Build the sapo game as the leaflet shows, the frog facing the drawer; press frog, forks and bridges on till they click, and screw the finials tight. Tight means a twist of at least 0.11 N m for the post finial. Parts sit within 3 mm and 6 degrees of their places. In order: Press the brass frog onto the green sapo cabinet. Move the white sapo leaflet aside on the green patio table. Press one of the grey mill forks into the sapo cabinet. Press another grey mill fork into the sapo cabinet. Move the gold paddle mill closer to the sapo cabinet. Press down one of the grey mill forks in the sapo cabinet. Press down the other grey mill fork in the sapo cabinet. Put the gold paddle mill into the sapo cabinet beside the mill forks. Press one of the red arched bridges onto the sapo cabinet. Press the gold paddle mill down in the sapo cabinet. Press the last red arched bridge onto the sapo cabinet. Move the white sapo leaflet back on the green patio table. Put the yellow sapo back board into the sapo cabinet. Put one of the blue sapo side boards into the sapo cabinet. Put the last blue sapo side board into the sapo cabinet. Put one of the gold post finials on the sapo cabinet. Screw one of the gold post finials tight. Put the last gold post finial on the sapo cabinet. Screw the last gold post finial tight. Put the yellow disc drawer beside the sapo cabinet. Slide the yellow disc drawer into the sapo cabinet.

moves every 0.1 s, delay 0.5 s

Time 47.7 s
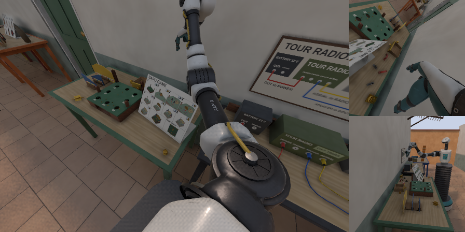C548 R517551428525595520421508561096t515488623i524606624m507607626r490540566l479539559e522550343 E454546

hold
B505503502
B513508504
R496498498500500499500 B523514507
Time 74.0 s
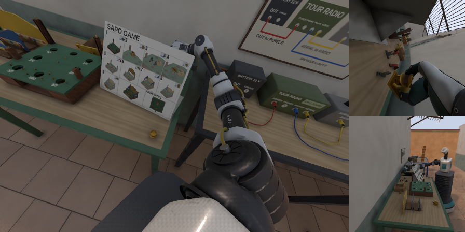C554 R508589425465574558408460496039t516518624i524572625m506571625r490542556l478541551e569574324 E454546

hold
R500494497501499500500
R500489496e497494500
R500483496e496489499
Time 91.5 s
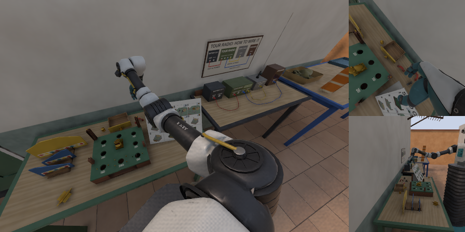C546 R440611398514593467436534569059t515510624i524584626m507584625r490540566l479539560e484575328 E454546

B517507444
R500498498 B513506454
B509504466
B506503478
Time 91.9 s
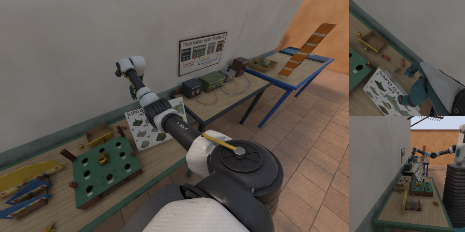C546 R440611398514593467436534569059t515510624i524584626m507584625r490540566l479539560e483575327 E454546

B503501490
hold
hold
hold
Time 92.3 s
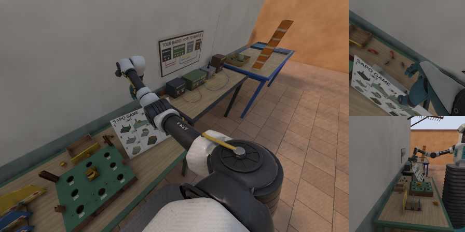C546 R441611398514593467436534569059t515510624i524584626m507584625r490540566l479539560e485575328 E454546

hold
R498508496499503500500t500506500i500495500m500495500
R496519495498506500500
R496526492497507500500i500495500m500495500
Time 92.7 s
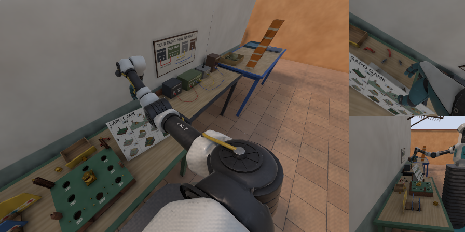C546 R440611398514593467436534569059t515510624i524584626m507584625r490540566l479539560e484575328 E454546

R496525491498506500500t500504500i500495500m500495500
R501525489499504500500t500501500i500499500m500499500
R505524488t500509499i500495499m500496499r500500499l500500499
R508522487500501500500t500502500i500498500m500498500r499500500l501500500
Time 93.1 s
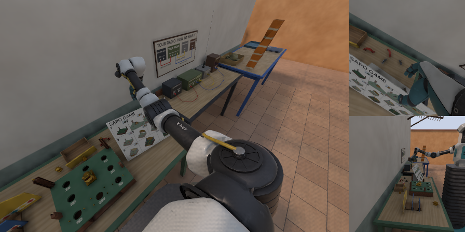C546 R439615397513593465439535571052t515514624i524580626m507580625r490540566l479539560e484577328 E454546

R507518489t501510499i499493499m500493499r500500498l500501498
R505511492t500498500i500501500m500500501r500500501l500500501
Rm500501500r500500501l500500501
Rr500500501
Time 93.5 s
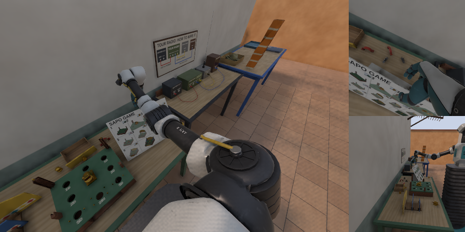C546 R439626393511592462444537574044t515518624i524576625m507577625r490540566l479539559e486585325 E454546

Rt500498501
hold
Rt500505500i500496500m500495500
Rt500506500
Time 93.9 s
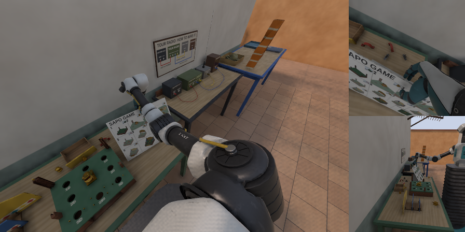C546 R441631391510592462444537574036t515522624i523573625m507573625r490540566l478539559e488591322 E454546

Ri500496500m500495500
Rt500504500i500496500m500495500
Rt500504500i500496500m500495500
Rt500504500i500496500m500495500
Rt500504500i500496500m500495500
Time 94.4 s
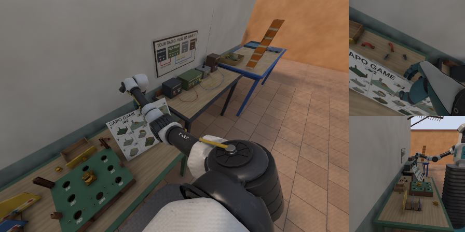C546 R441631391510592462444537574034t515522624i524572625m507571625r490540566l479539560e488591322 E454546

Rt500504500i500496500m500495500
Rt500504500i500496500m500495500
Rt500504500i500496500m500495500
Rt500505500i500496500m500495500
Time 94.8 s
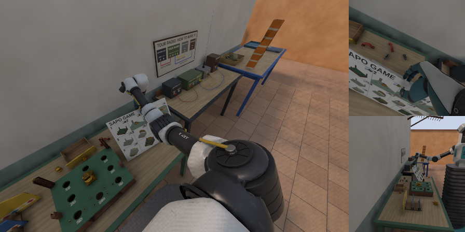C546 R441631391510592462444537574024t515527624i524567625m507565625r490540566l479539560e488591322 E454546

Rt500505500i500496500m500495500
Rt500505500i500496500m500495500
Rt500505500i500496500m500495500
Rt500505500i500496500m500496500
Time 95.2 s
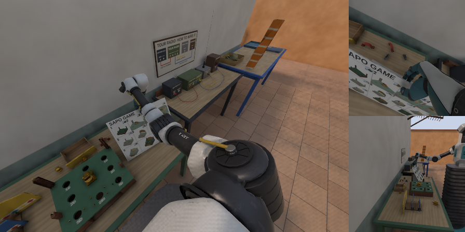C546 R441631391510592462444537574014t515532624i524562625m507559625r490540566l479539560e488591322 E454546

Rt499500500i500495500m500499500
Ri500495500
Rt500502499m499498499
Rt501515495i499496498m499492496r500500499l500500499
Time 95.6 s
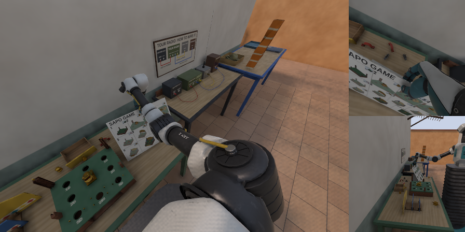C546 R441631391510592462444537574003t515537625i524558625m507553626r490540566l479539560e488591322 E454546

Rt503526490i497492496m499488494r500500497l501500497
Rt504533484i496488493m498484491
Ri497487494r500500497l501501497
Rt504531485r500500497l501500497
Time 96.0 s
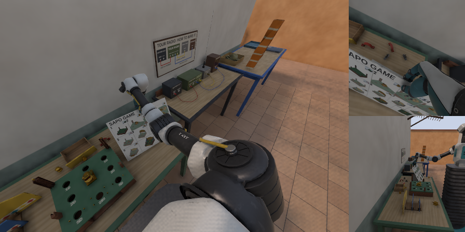C546 R441631391510592462444537574001t515537625i524553626m506553626r490540566l479539560e488591322 E454546

R500498498r500500497l500500498
R503495494502500502500r500500497l500500498
R506492488504500503500
R511489483506500505500t503530485m496483490r500501497l500501498
R514488479507500506500
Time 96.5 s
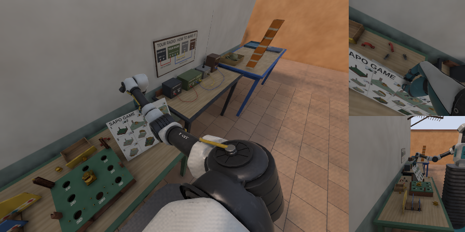C546 R441631391510592462444537574000t515540624i523553625m508552626r490540563l479540556e488591322 E454546

R517487477508500506500
R517488475508500507500r500501498l500501498
R518489476508500507500
R518488477508500507500
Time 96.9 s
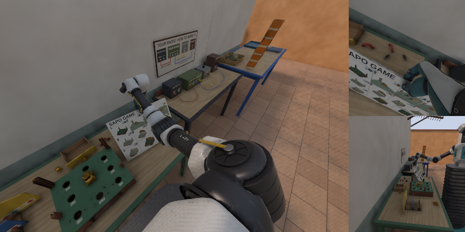C546 R442630389508593465443534575000t516541624i524553625m508552626r490540560l479540554e491596320 E454546

R516483479508500506500r499502499
R512476481506500505500
R507469488503500503500
R502466494
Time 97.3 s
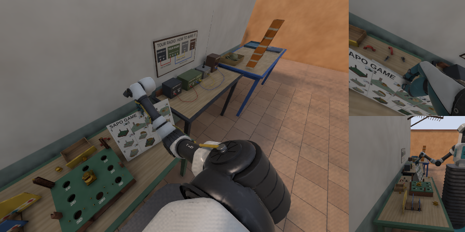C546 R448626381500597476441519578000t516541624i524553625m508552626r490541557l479541552e502609314 E454546

R500467499
R499471499
R499476500
R500481499
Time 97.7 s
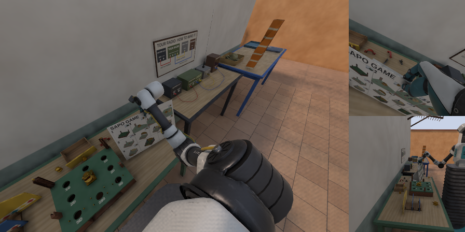C546 R455619372491599487440505580000t516541624i524553625m508552626r490543556l478541551e514616309 E454546

R500488499
hold
hold
hold
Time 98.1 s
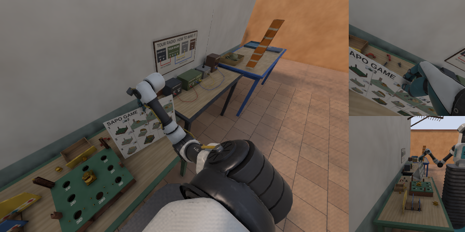C546 R455607372490599487440504580000t516541624i524553625m508552626r490543556l478541551e510612314 E454546

hold
R501497500501502500500
R502496502500505500500
R503496503500508500500
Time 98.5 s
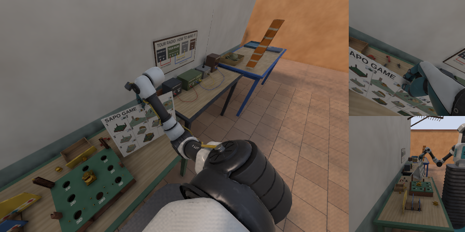C546 R455604372490599487440504580000t516541624i524553625m508552626r490543556l478541551e509611315 E454546

R502497503500510500500
R502498504501511500500
R502498505501512500500
R502498506501513500500
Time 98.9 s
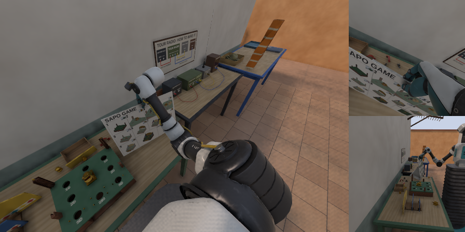C546 R455604373490599488441504581000t516541624i524553625m508552626r490543556l478541551e509611315 E454546

R502498506500514500500
R502498506500514499500
R502497506500514499500
R502497507501514500500
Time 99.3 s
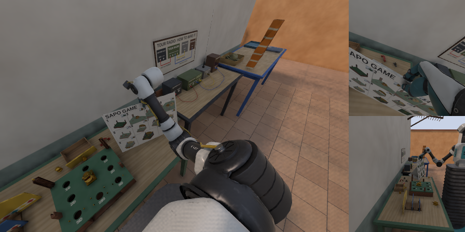C546 R456604375488599489453504588000t516541624i524553625m508552626r490543556l478541551e507611313 E454546

R502497507501514500500
R501498507500514500500
R501498508500514500500
R501498508501514500500
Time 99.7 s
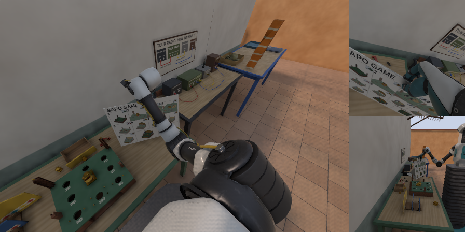C546 R457604378487599492472504596000t516541624i524553625m508552626r490543556l478541551e502611312 E454546

R501497508501514500500
R502497507500514500500
R502497507500514500500t504529486l500501500
R501498507500514500500
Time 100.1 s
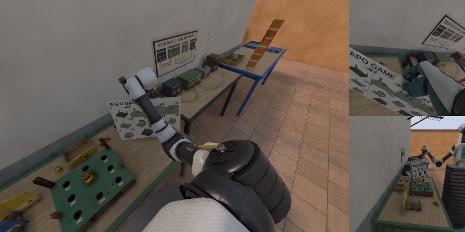C546 R457604382485599494489504599000t516541624i524553625m508552626r490543556l478541551e499610312 E454546

R501497508500514500500
R502498509500514499500
R502497510501514499500
R502497510501514500500
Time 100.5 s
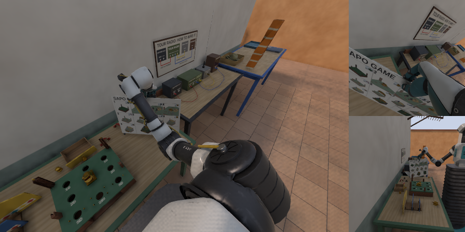C546 R458604386484599498511504599000t516541624i524553625m508552626r490543556l478541551e495607312 E454546

R502497510501514500500
R502497510500514500500
R502498510500514500500
R502497510500514500500
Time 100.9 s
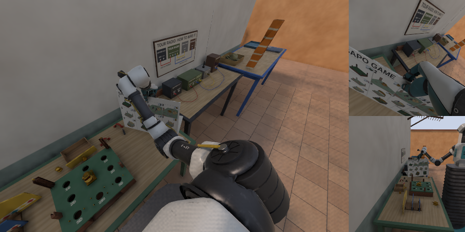C546 R459604390485599500531504595000t516541624i524553625m508552626r490543556l478542551e491604313 E454546

R503497511501514500500
R503497511501513500500
R503498510501513500500
R502505508500512500500
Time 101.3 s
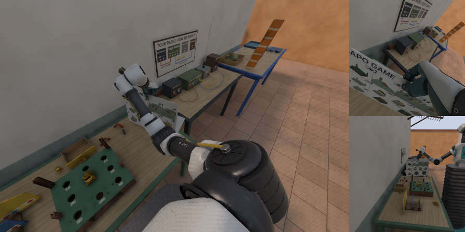C546 R459604395485599504549504587000t516541624i524553625m508552626r490543556l478542551e488600315 E454546

R501513507500510500500
R500519504
R500520501
R500518498
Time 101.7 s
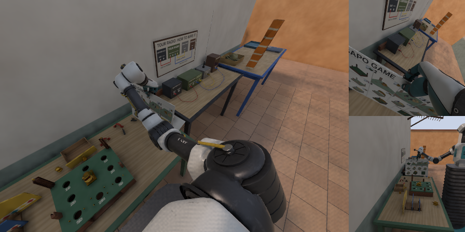C546 R461604400486599507565504576000t516541624i524553625m508552626r490543556l478542551e486595318 E454546

R500513498
R500506498
hold
R500497498
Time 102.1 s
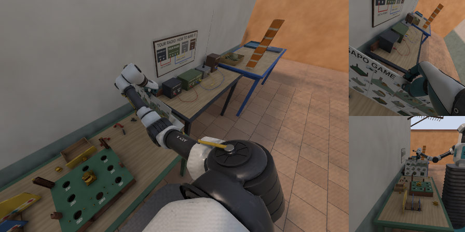C546 R461611404487599508573504568000t516541624i524553625m508552626r490543556l478542551e486595318 E454546

hold
hold
R500497498500501500500
R500499498
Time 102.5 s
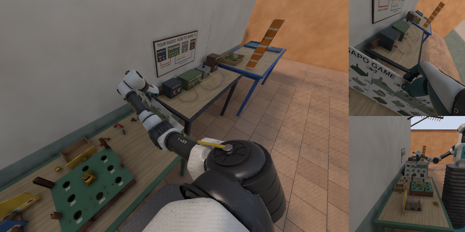C546 R461616404487599508573504568000t516541624i524553625m508552626r490543556l478542551e487596317 E454546

R500505498500500500500m497482489
R501511499
R505515502499499502500
R510514507497500504500
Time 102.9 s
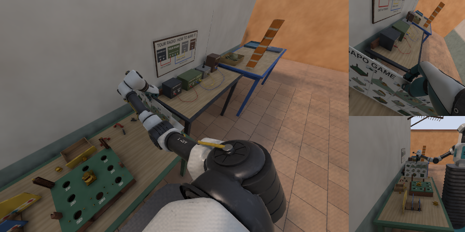C546 R461616404487599508573504568000t516541624i524553625m508552626r490543556l478542551e487596317 E454546

R515511511495500505500
R517507514495500506500
R518506514494500507500
R517506514494500507500
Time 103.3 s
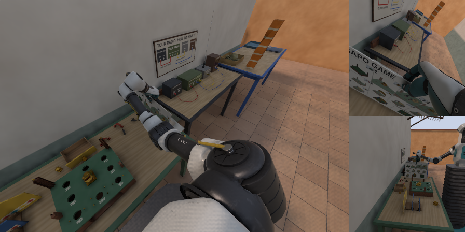C546 R461620404487599508573504568000t516541624i524553625m506552626r490543556l478542551e488598317 E454546

R516506514494500507500
R515506513494500507500
R514507512495500507500
R514507510495500506500
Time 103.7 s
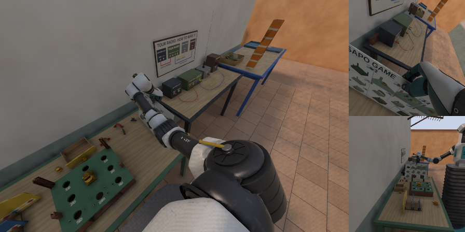C546 R467625409479598501573514567000t516541624i524553625m506552626r490543556l478542551e494596322 E454546

R513506508496500505500
R510504506497500503500
R506501503499500502500
hold
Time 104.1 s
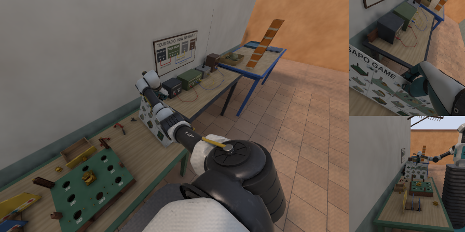C546 R473629415469595492570528565000t516541624i524553625m506552626r490543556l478542551e499592328 E454546

hold
Rt503529486i496486493m499484490
hold
R500498499500500500500
